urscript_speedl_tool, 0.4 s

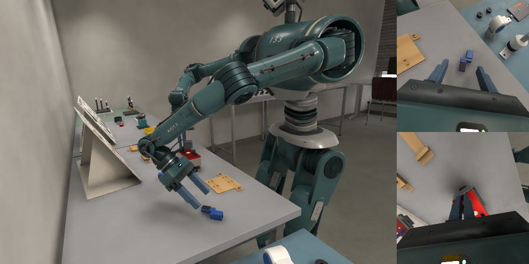R -91 341 956, 1 100 2, 100 -1 9, 6. L -18 370 590, 65 71 -26, -37 0 -93, 66. Base. Camera 421, -2 28 96, 100 7 0

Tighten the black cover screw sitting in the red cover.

speedl(in_tool([0.000, 0.000, 0.000, 0.00, 0.00, 0.00]), a=5) # right
rq_move(206) # right
speedl(in_tool([0.000, 0.000, 0.000, 0.00, 0.00, 0.00]), a=5) # left
rq_move(102) # left
set_base([0.000, 0.000, 0.000])
